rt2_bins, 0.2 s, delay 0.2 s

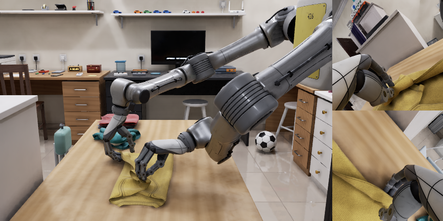R 718 -62 790, -44 -11 -89, 87 20 -45, 37, tips 14 26 134, 25 79 135, 6 79 135, -11 76 131. L 636 153 805, 49 21 -85, -78 -33 -53, 0, tips 18 -46 132, 25 -60 135, 7 -60 134, -11 -56 132. Base. Camera 562 1057 1222, 1 -97 -24, -100 -1 0

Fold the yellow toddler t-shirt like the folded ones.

0 130 128 128 128 128 128 199 129 133 128 128 126 128 128 123 128 128 126 128 128 128 128 128 128 128 255 128 128 128 128 128 128 128 128 128 128 128 128 128 128 128
